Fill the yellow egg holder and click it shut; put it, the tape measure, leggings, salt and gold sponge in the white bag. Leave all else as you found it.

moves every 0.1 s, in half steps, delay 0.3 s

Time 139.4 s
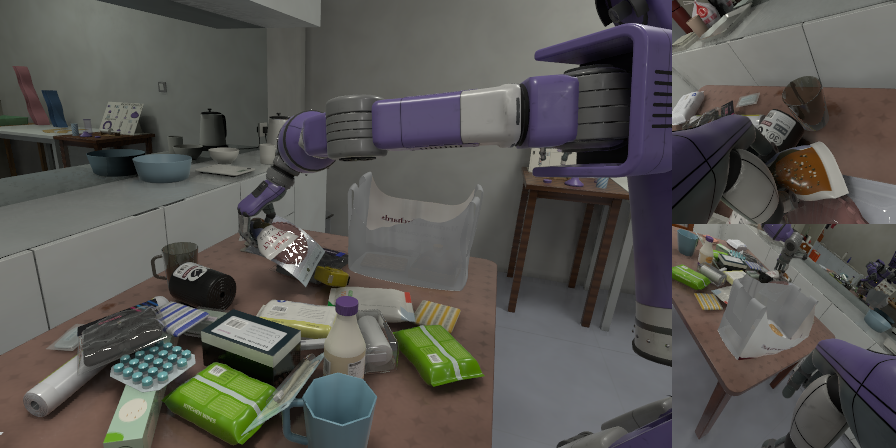C518 R658536552500600495401500490031t515515624i515579625m506543574r490540566e716509499 L457578479508599514588486545003t520461621i521442625m505444625r487439622e507510416

hold
hold
hold
hold
hold
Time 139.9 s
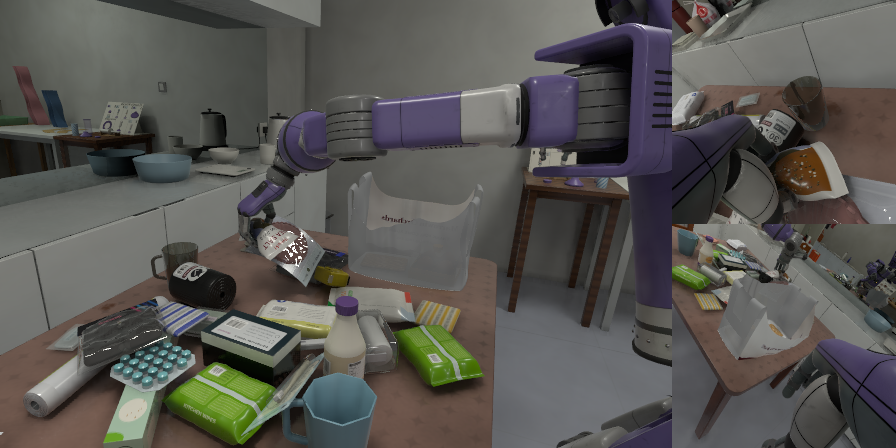C518 R658536552500600495401500490031t515515624i515579625m506543574r490540566e716509499 L457578479508599514588486545003t519461621i521442625m505444625r487439622e507510416

hold
hold
hold
hold
hold
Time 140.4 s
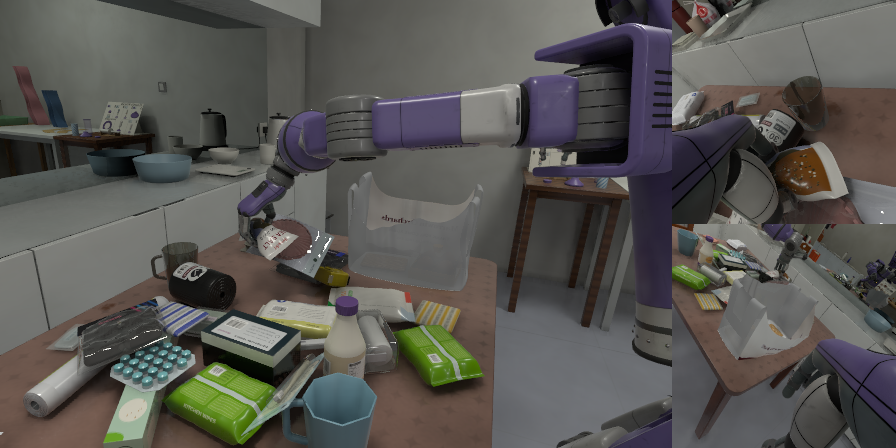C518 R658536552500600495401500490031t515515624i515579625m506543574r490540566e716509499 L457578479508599514588486545003t519461621i521442625m505444625r487439622e507510416

hold
hold
hold
hold
hold
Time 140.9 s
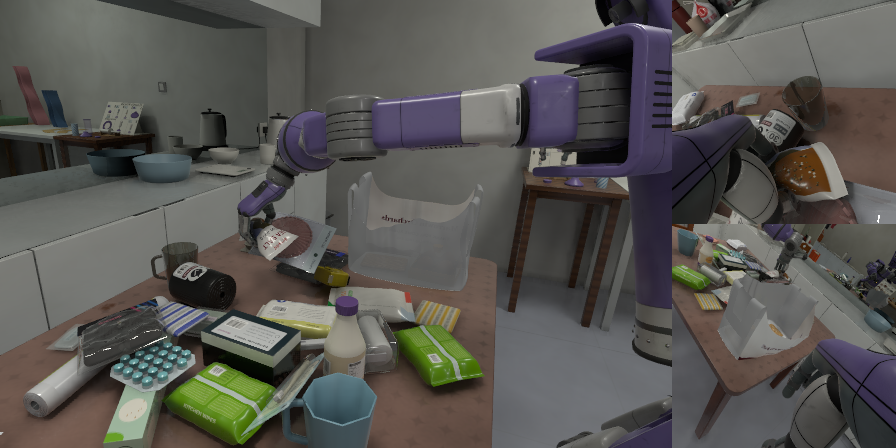C518 R658536552500600495401500490031t515515624i515579625m506543574r490540566e716509499 L457578479508599514588486545003t519461621i521442625m505444625r487439622e507510416

hold
hold
hold
hold
hold
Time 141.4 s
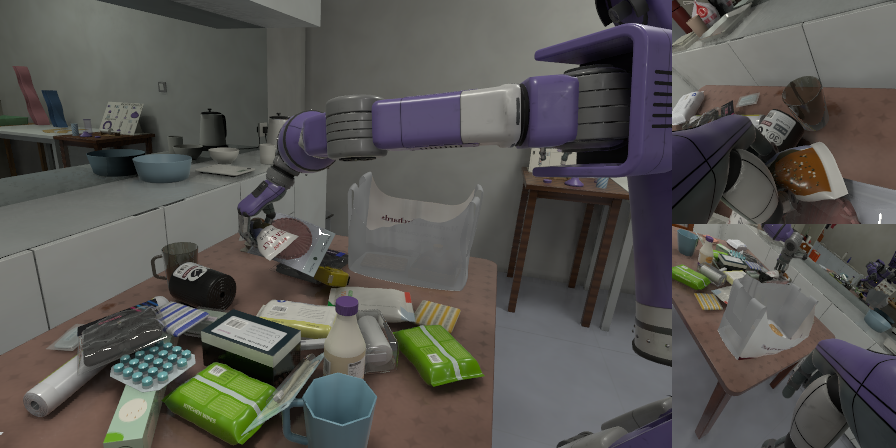C518 R658536552500600495401500490031t515515624i515579625m506543574r490540566e716509499 L457578479508599514588486545003t519461621i521442625m505444625r487439622e507510416

hold
hold
hold
hold
hold
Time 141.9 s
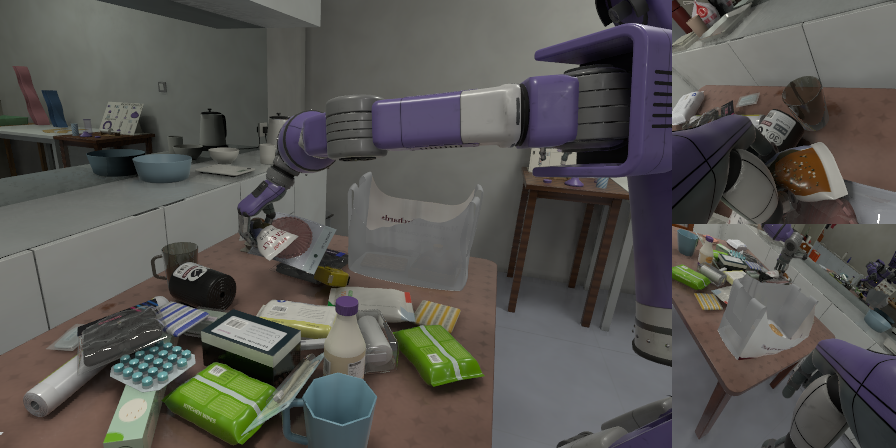C518 R658536552500600495401500490031t515515624i515579625m506543574r490540566e716509499 L457578479508599514588486545003t518461621i521442625m505444625r487439622e507510416

hold
hold
hold
hold
hold
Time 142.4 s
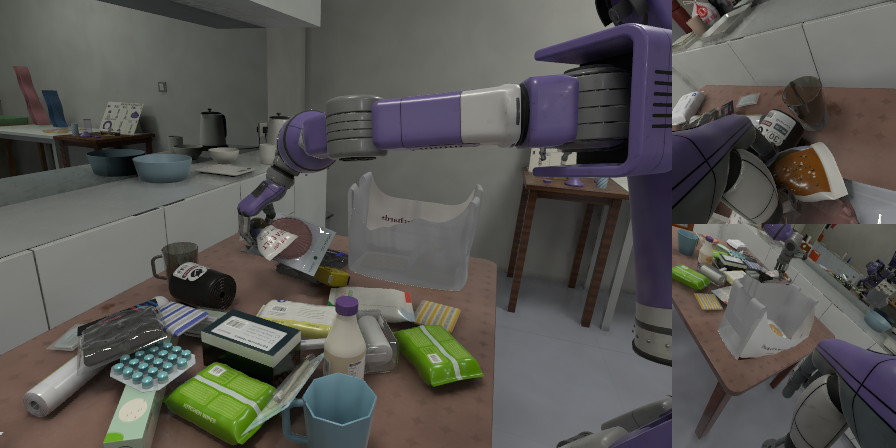C518 R658536552500600495401500490031t515515624i515579625m506543574r490540566e716509499 L457578479508599514588486545003t518461621i521442625m505444625r487439622e507510416

hold
hold
hold
hold
hold
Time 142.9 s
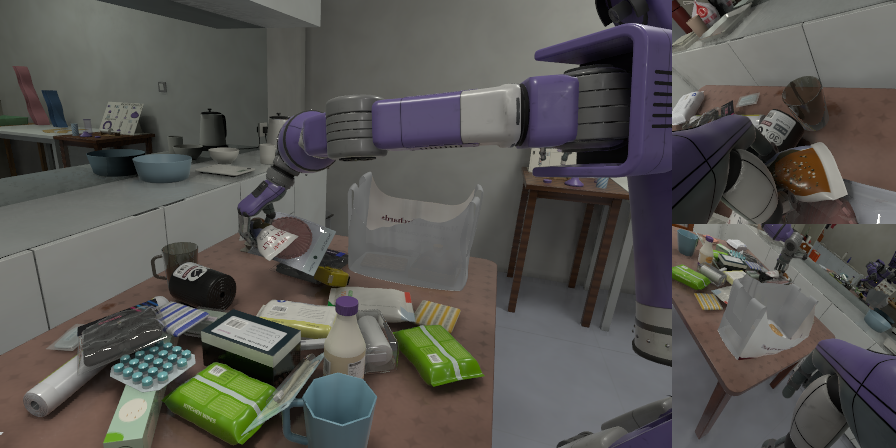C518 R658536552500600495401500490031t515515624i515579625m506543574r490540566e716509499 L457578479508599514588486545003t518461621i521442625m505444625r487439622e507510416

hold
hold
hold
hold
Li499526488
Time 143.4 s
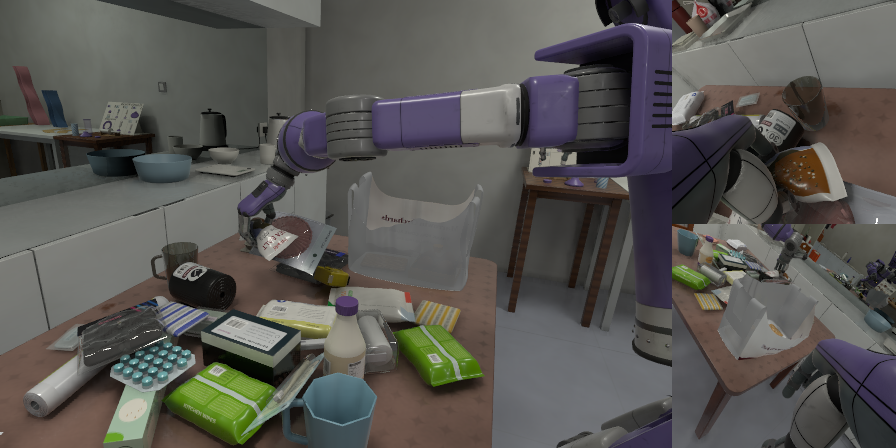C518 R658536552500600495401500490031t515515624i515579625m506543574r490540566e716509499 L457578479508599514588486545003t518461621i521442625m505444625r487439622e507510416

hold
hold
Lm499514493
hold
Lt503468483
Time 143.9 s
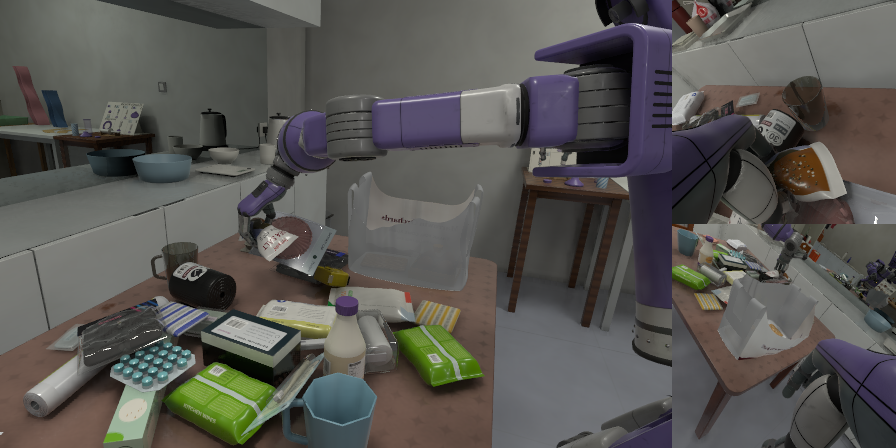C518 R658536552500600495401500490031t515515624i515579625m506543574r490540566e716509499 L457578479508599514588486545003t517461621i519442625m505444625r487439622e507510416

hold
Lm503513494
hold
Li501527487
hold
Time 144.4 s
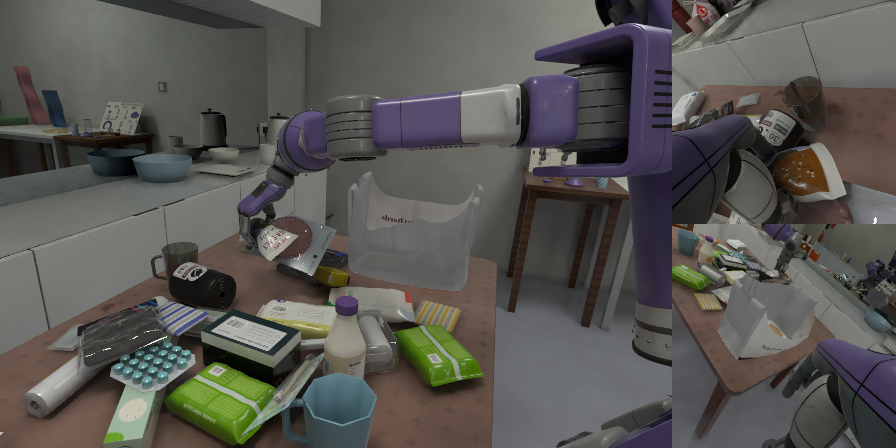C518 R658536552500600495401500490031t515515624i515579625m506543574r490540566e716509499 L457578479508599514588486545002t517461621i518442625m503444625r487440622e507510416

hold
hold
hold
hold
hold
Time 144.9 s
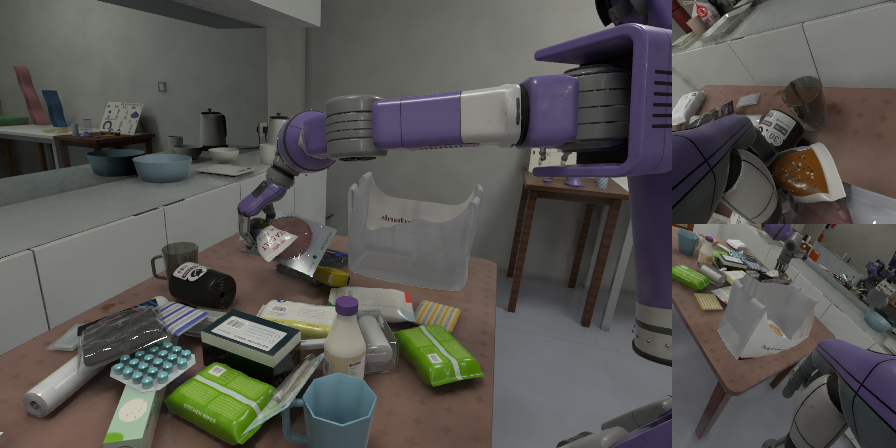C518 R658536552500600495401500490031t515515624i515579625m506543574r490540566e716509499 L457578479508599514588486545002t517460621i520443625m506444626r488439622e507510416

hold
hold
hold
hold
hold
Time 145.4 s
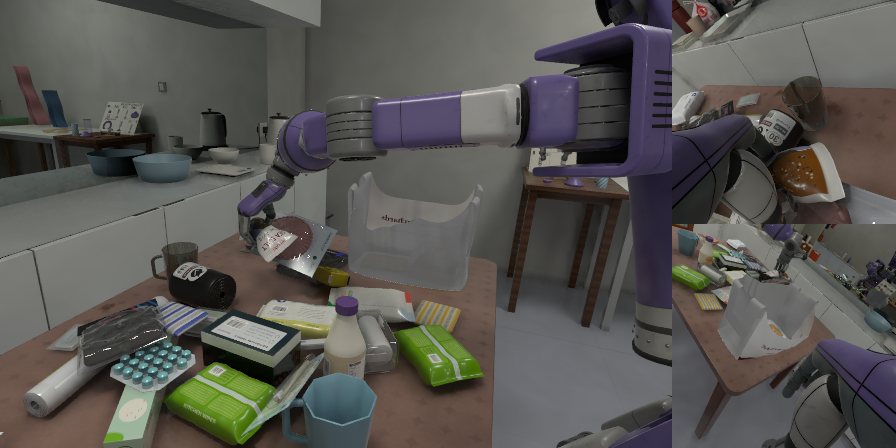C518 R658536552500600495401500490031t515515624i515579625m506543574r490540566e716509499 L457578479508599514588486545002t516460621i520443625m506444626r488439622e507510416

hold
hold
hold
hold
hold
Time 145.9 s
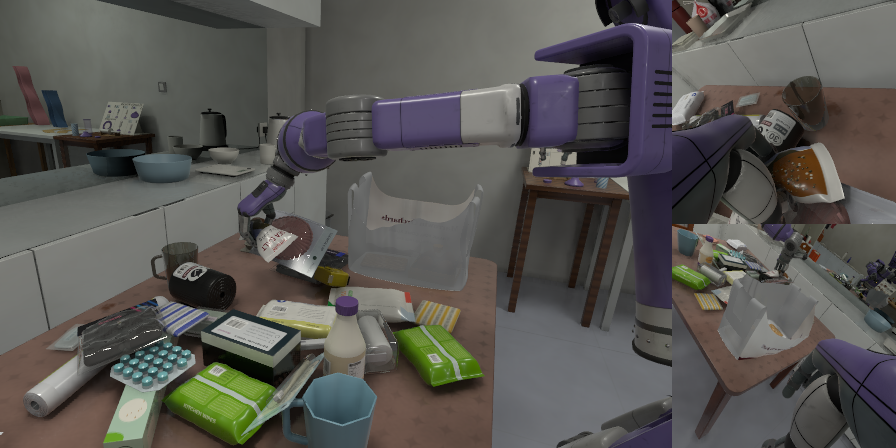C518 R658536552500600495401500490031t515515624i515579625m506543574r490540566e716509499 L457578479508599514588486545002t516460620i520443625m506444626r488439622e507510416

hold
hold
hold
hold
hold
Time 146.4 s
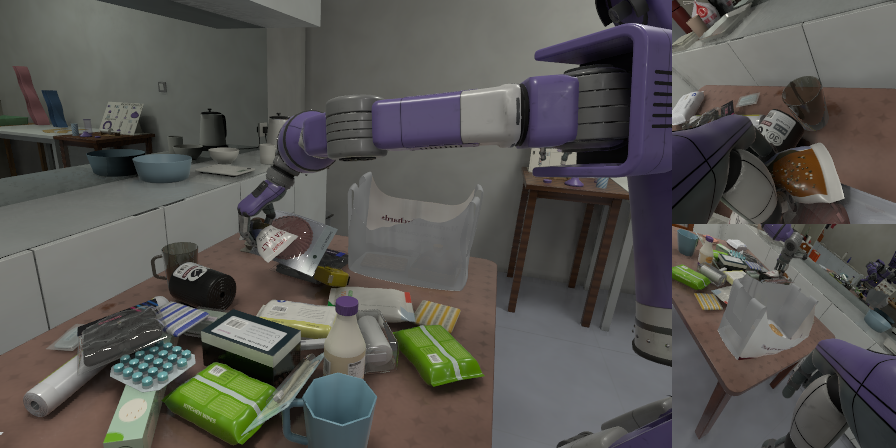C518 R658536552500600495401500490031t515515624i515579625m506543574r490540566e716509499 L457578479508599514588486545002t516460620i520443625m506444626r488439622e507510416

hold
hold
hold
hold
hold
hold
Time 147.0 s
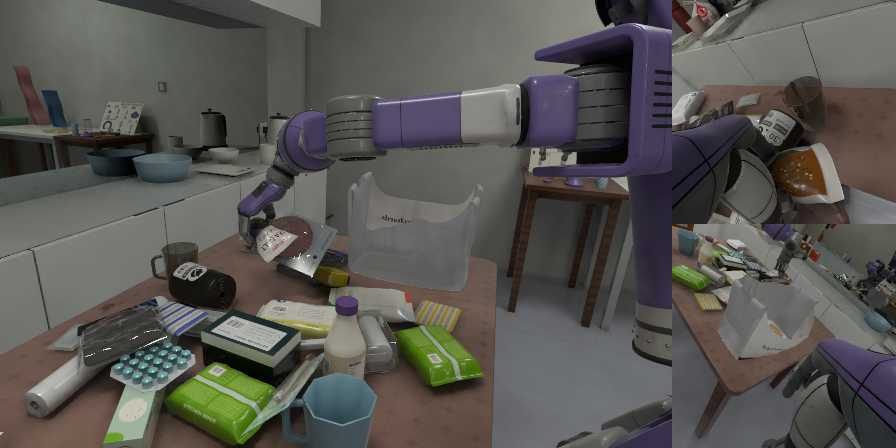C518 R658536552500600495401500490031t515515624i515579625m506543574r490540566e716509499 L457578479508599514588486545002t516460620i520443625m506444626r488439622e507510416

hold
hold
hold
hold
hold
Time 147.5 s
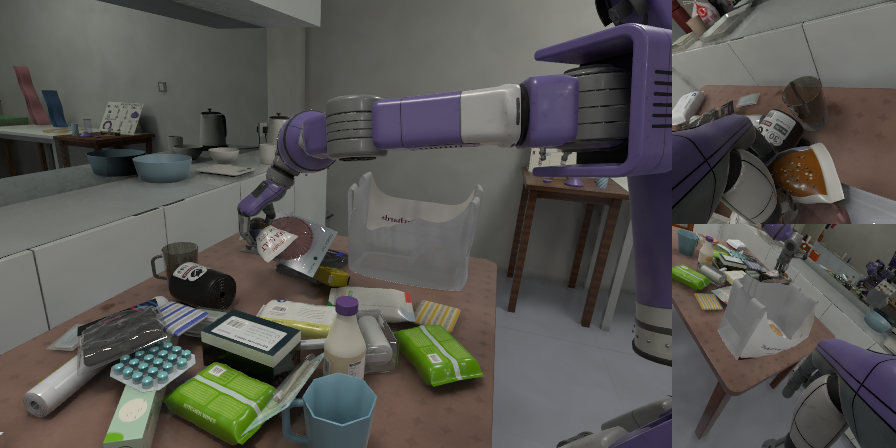C518 R658536552500600495401500490031t515515624i515579625m506543574r490540566e716509499 L457578479508599514588486545002t515460620i520443625m506444626r488439622e507510416

hold
hold
hold
hold
hold
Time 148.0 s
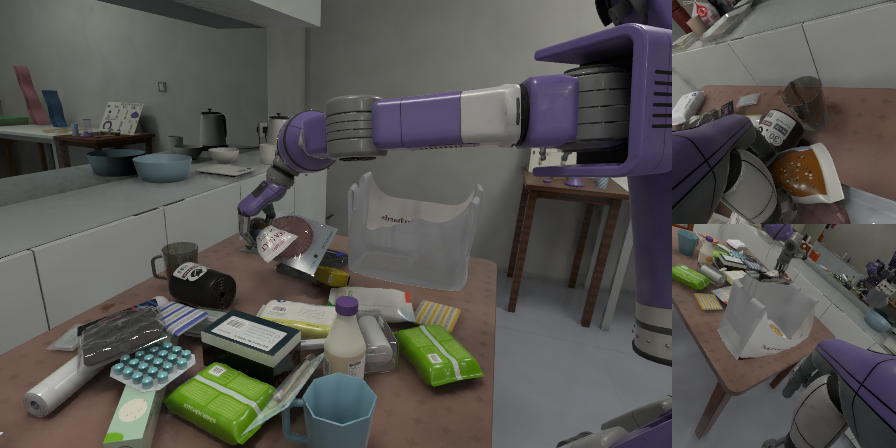C518 R658536552500600495401500490031t515515624i515579625m506543574r490540566e716509499 L457578479508599514588486545002t515460620i520443625m506444626r488438622e507510416

hold
hold
Lm499514493
hold
hold
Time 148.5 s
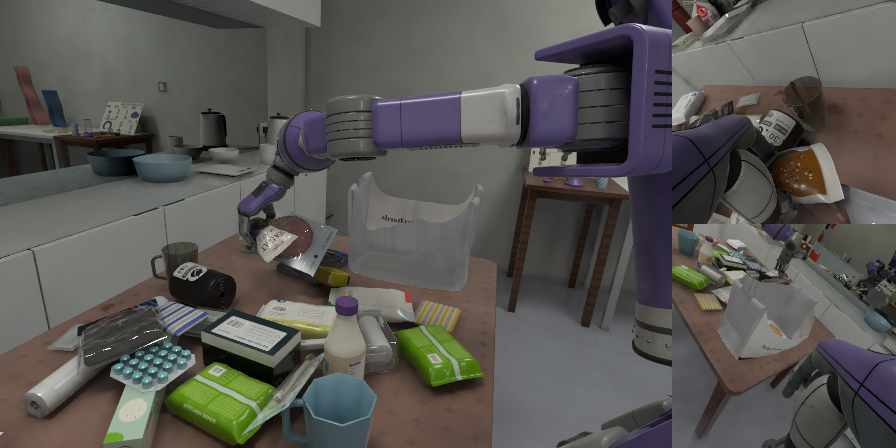C518 R658536552500600495401500490031t515515624i515579625m506543574r490540566e716509499 L457578479508599514588486545001t515460620i520443625m506444626r488438622e507510416

hold
hold
hold
hold
hold
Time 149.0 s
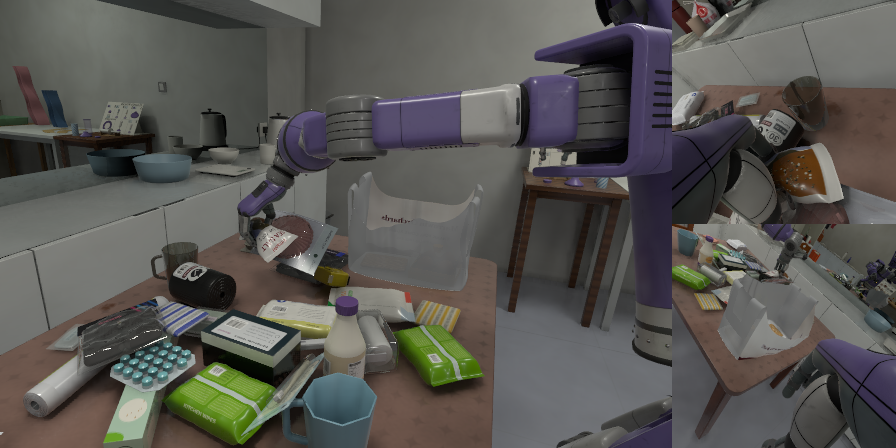C518 R658536552500600495401500490031t515515624i515579625m506543574r490540566e716509499 L457578479508599514588486545001t515459620i520443625m506444626r488438622e507510416

hold
hold
hold
hold
hold
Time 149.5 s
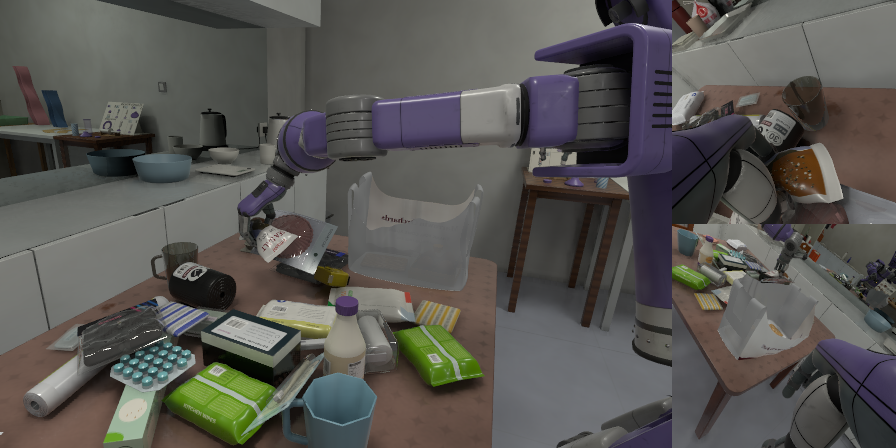C518 R658536552500600495401500490031t515515624i515579625m506543574r490540566e716509499 L457578479508599514588486545001t515459620i520443625m506444626r488438622e507510416

hold
hold
hold
hold
hold
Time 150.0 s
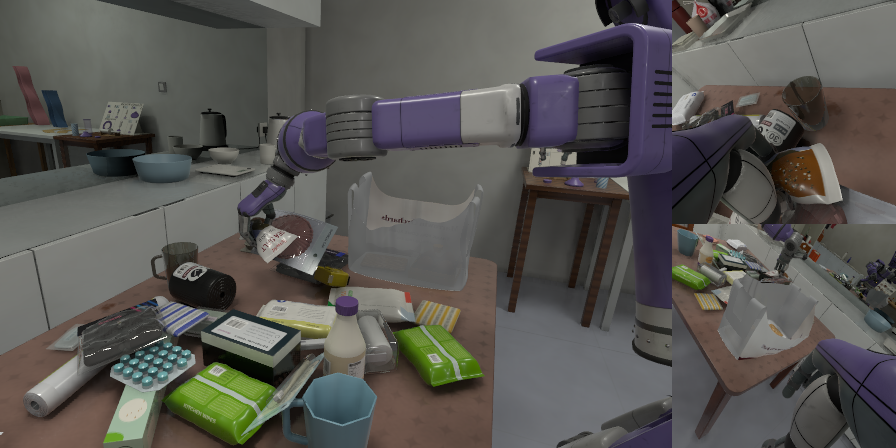C518 R658536552500600495401500490031t515515624i515579625m506543574r490540566e716509499 L457578479508599514588486545000t514459620i520443625m506444626r488438622e507510416

hold
hold
Lm499515492
hold
hold
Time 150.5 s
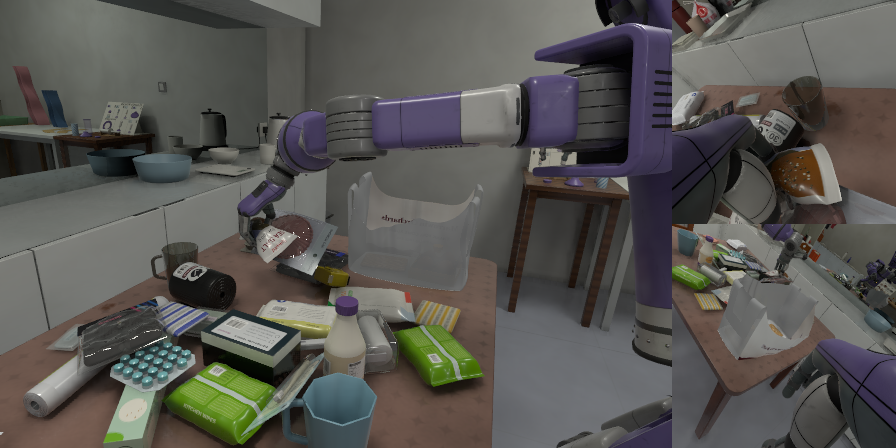C518 R658536552500600495401500490031t515515624i515579625m506543574r490540566e716509499 L457578479508599514588486545000t514458620i520443625m506444626r488438622e507510416

hold
hold
Lt506471485
hold
L497506500500506500500
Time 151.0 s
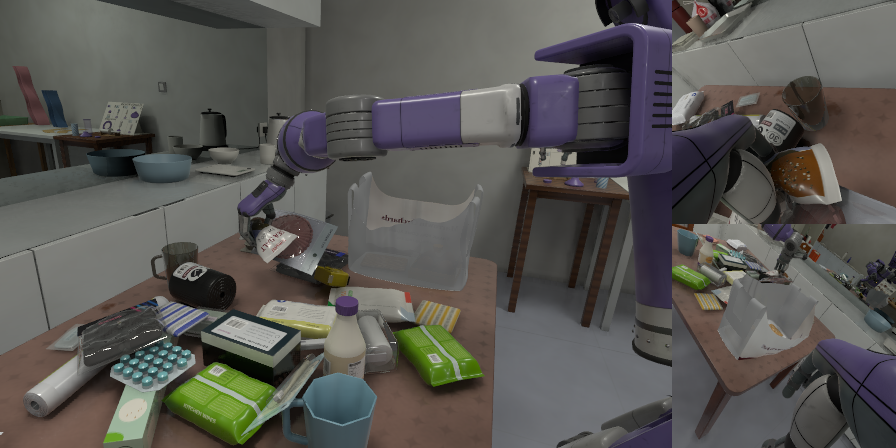C518 R658536552500600495401500490031t515515624i515579625m506543574r490540566e716509499 L457578479508599514588486545000t514458619i520442625m506444626r488438622e507510416

L487522504500522500500
L479536503500532500500
L477546505500536500500
L479548503500530500500
L482550501500520500500
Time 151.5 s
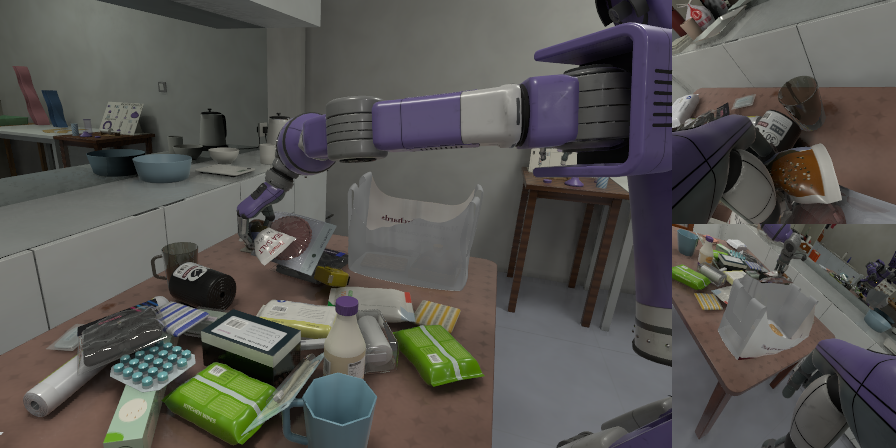C518 R658536552500600495401500490031t515515624i515579625m506543574r490540566e716509499 L455582479510599513592486536000t514458619i520442625m506443626r488438622e507512416

L483548496500510500500
L487548495
L492542494501502501500
L495534494
L493526493
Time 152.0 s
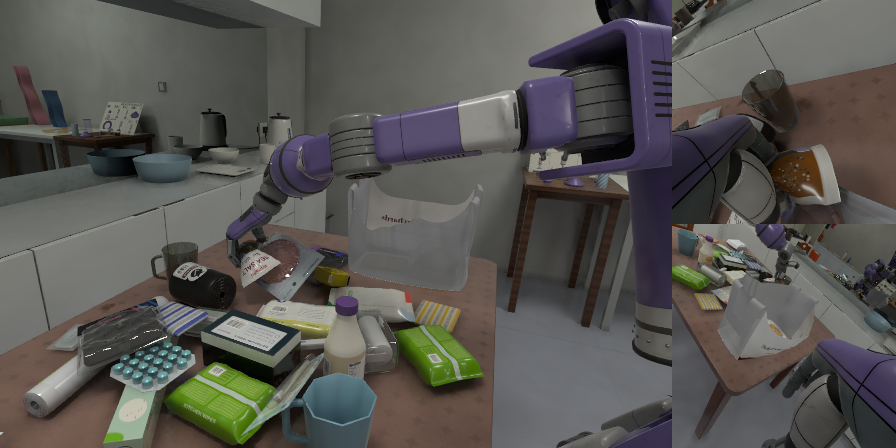C518 R658536552500600495401500490031t515515624i515579625m506543574r490540566e716509499 L451594479512599511597486518000t513458619i520442625m506443626r488438622e509518419

L493524495
L495522494t506474487i500524489m499513493r500507497
Lt504492498i501509496m499501497r500499499
Lt502515504i501489500m499486499r500490499
Lt502524504i501482499m499483499r500487499
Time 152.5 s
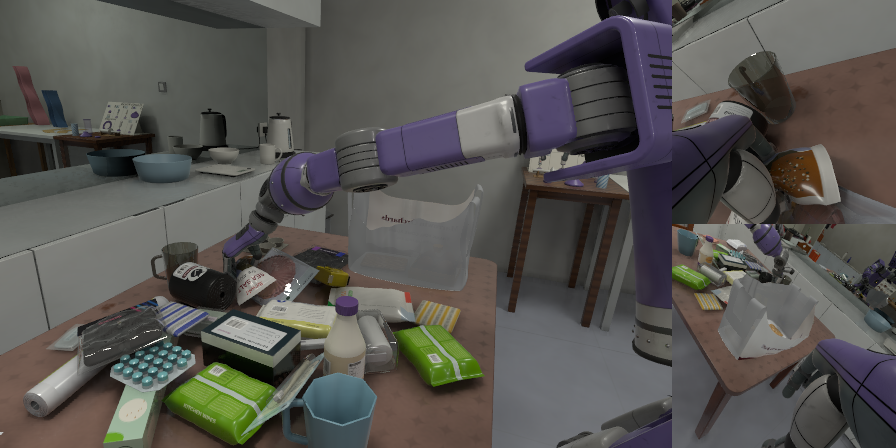C518 R658536552500600495401500490031t515515624i515579625m506543574r490540566e716509499 L449604478512599512597486517000t513458619i520442625m505443626r488438623e513524423

Lt501522503i501485499m499486499r500489498
Lt501516501i501490499m500490499r500492499
Lt500510500m500494499r500495499
Lt500503500i500501500m500499500
Lt500505500i500498501m500498501r500494500
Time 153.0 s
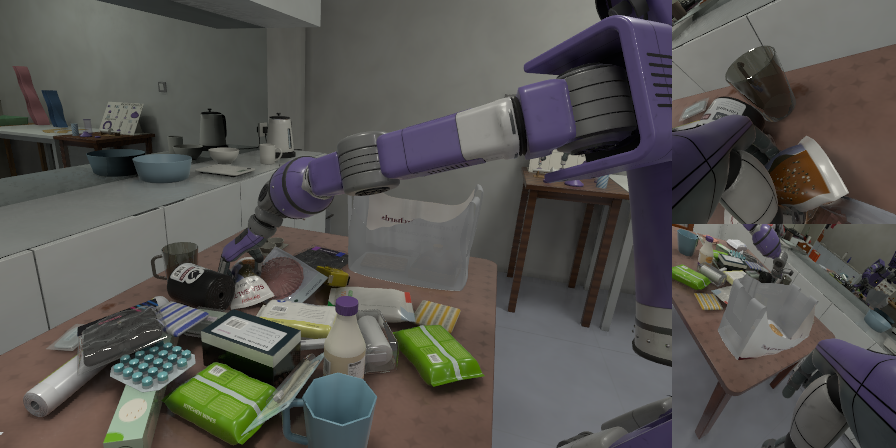C518 R658536552500600495401500490031t515515624i515579625m506543574r490540566e716509499 L448605477512599511598486517046t515483624i521422625m504422626r488422621e513524423

Lt500509500i500492501m500493501r500488500
Lt500513500i500487500m500487500r500482499
Lt500516500i500486500m500486500r500480498
Lt500515499r500484498
Lt500512498
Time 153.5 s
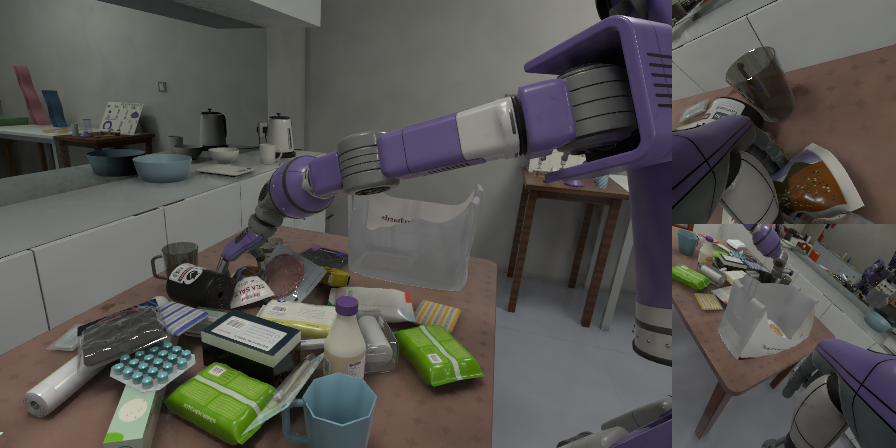C518 R658536552500600495401500490031t515515624i515579625m506543574r490540566e716509499 L448604477512599511598486517063t515492624i521414626m504414626r488410621e513524423

Lt500506499r500497500
Lt499500500r500502501
Lt500497501r500504501
Lt500496501r500505501
Lt500497500r500505501
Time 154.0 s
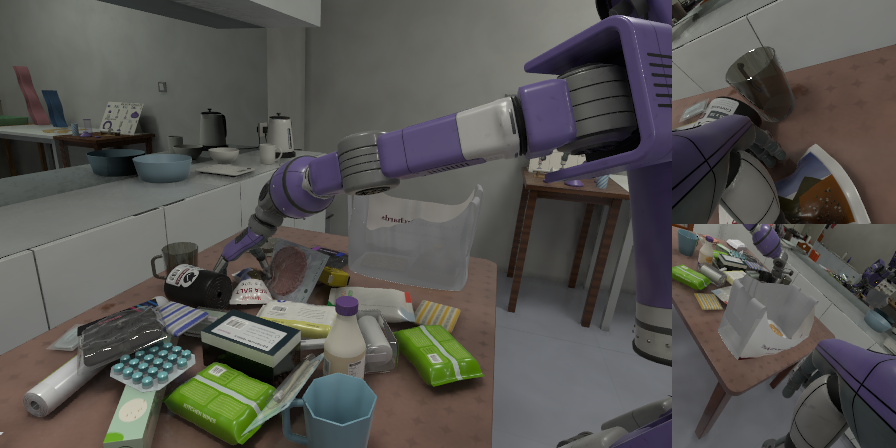C518 R658536552500600495401500490031t515515624i515579625m506543574r490540566e716509499 L449604477512599511598486517091t515509624i521403626m504403626r488392620e513524423

Lt499497500r500505501
Lr500504501
Lr499503501
Lt500498500r499502500
hold
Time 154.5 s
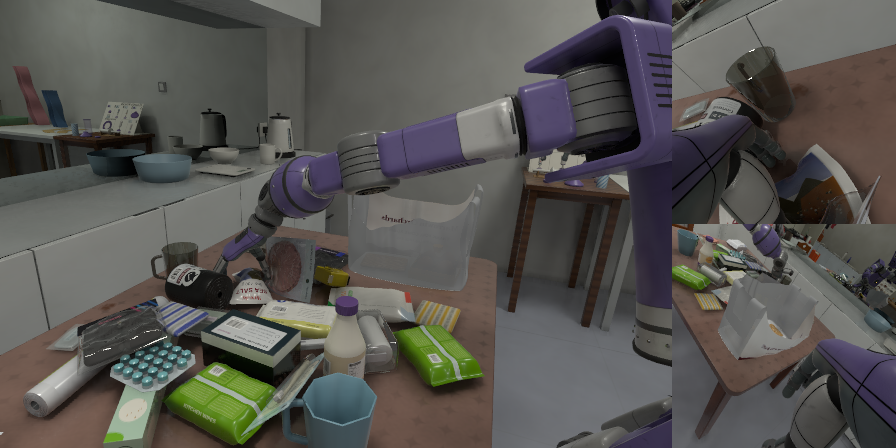C518 R658536552500600495401500490031t515515624i515579625m506543574r490540566e716509499 L449604477512599511597486517087t515505624i521403626m504403626r488399621e513524423

hold
hold
Lt501499500
hold
hold
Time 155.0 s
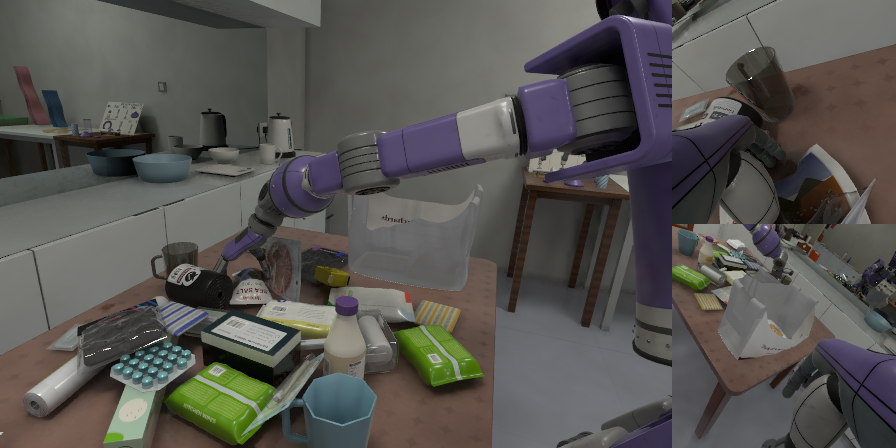C518 R658536552500600495401500490031t515515624i515579625m506543574r490540566e716509499 L449604477512599511597486517086t514504624i521403626m504403626r487403622e513524423

Lt501498501r500499500
hold
hold
hold
hold
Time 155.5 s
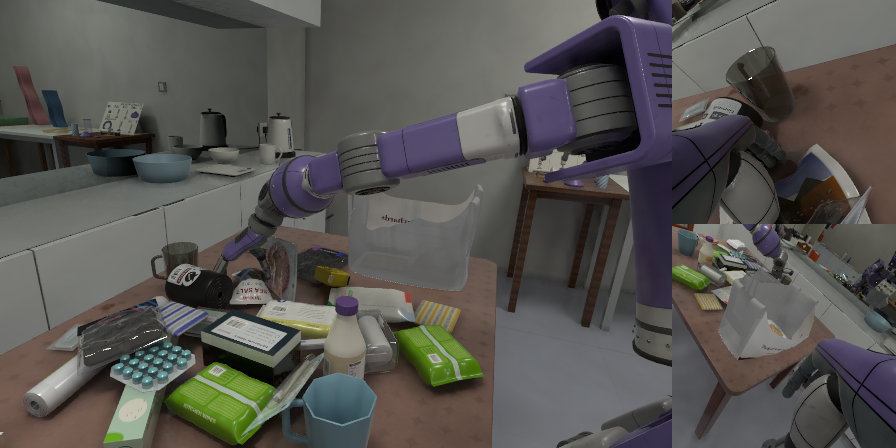C518 R658536552500600495401500490031t515515624i515579625m506543574r490540566e716509499 L449604477512599511597486517086t515504624i521403626m504403626r487403622e513524423

Lr500499500
Lt501499500
hold
hold
hold
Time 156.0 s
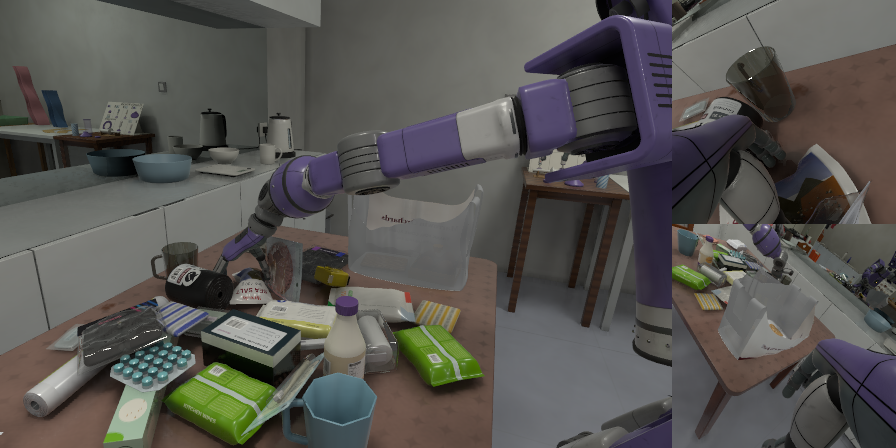C518 R658536552500600495401500490031t515515624i515579625m506543574r490540566e716509499 L449604477512599511597486517086t515503625i521403626m504403626r487402622e513524423

hold
hold
hold
hold
hold
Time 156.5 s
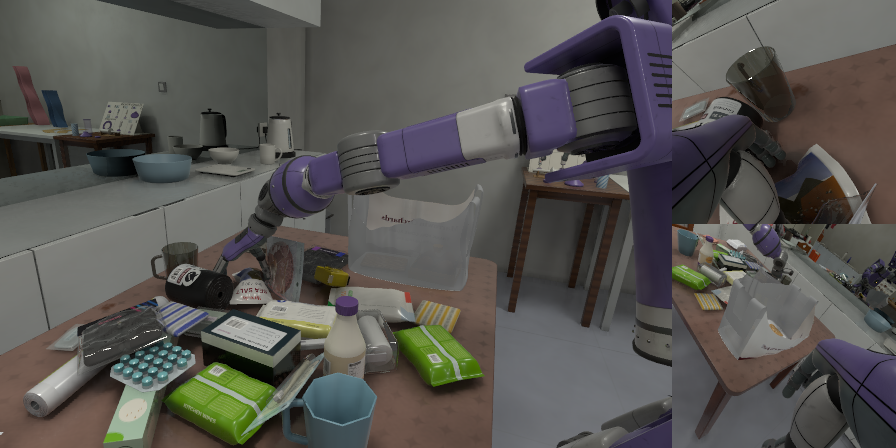C518 R658536552500600495401500490031t515515624i515579625m506543574r490540566e716509499 L449604477512599511597486517086t515504624i521403626m504403626r488402622e513524423

hold
Lt500499501
hold
hold
hold
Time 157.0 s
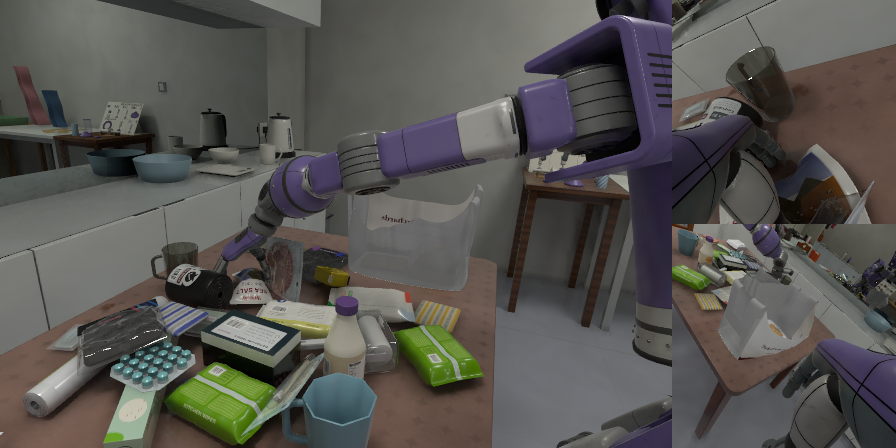C518 R658536552500600495401500490031t515515624i515579625m506543574r490540566e716509499 L449604477512599511597486517086t515504624i521403626m504403626r488402622e513524423

Lt501499500r500501500
hold
hold
hold
Lt501499500r500499500
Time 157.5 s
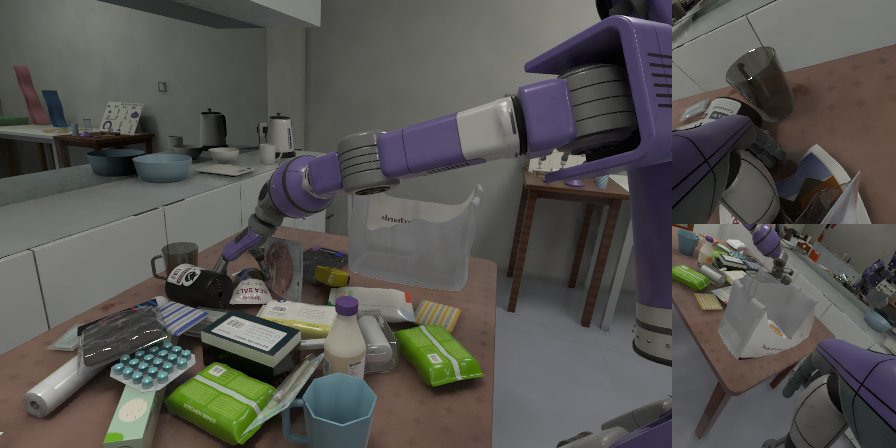C518 R658536552500600495401500490031t515515624i515579625m506543574r490540566e716509499 L449604477512599511597486517086t515503625i521403626m504403626r488402622e513524423

hold
hold
Lt501500500
hold
hold
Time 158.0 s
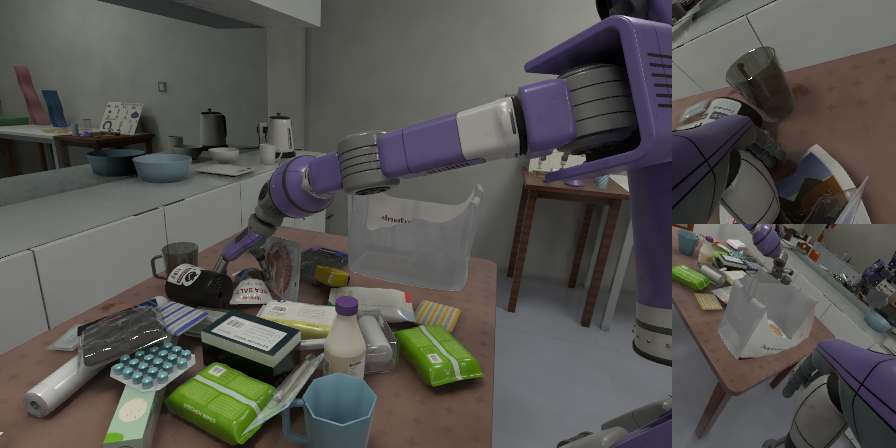C518 R658536552500600495401500490031t515515624i515579625m506543574r490540566e716509499 L449604477512599511597486517086t515504625i521403626m504403626r488402622e513524423

L501498501t501499500
L507480507r499500499
L511456512e484466485
L512438513r500499500
L512428510r501500501
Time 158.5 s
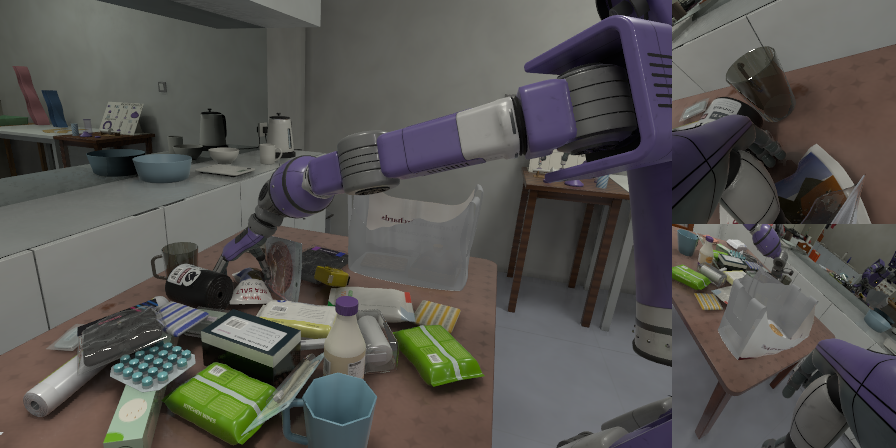C518 R658536552500600495401500490031t515515624i515579625m506543574r490540566e716509499 L449604477512599511597486517086t515504624i521403626m504403626r488402622e512524423

L512428508
L510432507t499501500
L505458506t499501499
L503482503t499501499
hold
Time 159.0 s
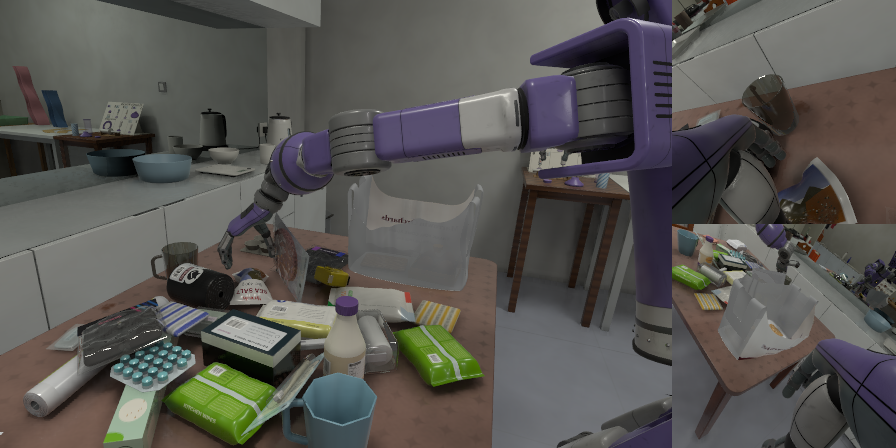C518 R658536552500600495401500490031t515515624i515579625m506543574r490540566e716509499 L452589480511599512598487518085t516503625i521403626m504403626r488402622e508515417

Lt499501500
hold
hold
hold
hold
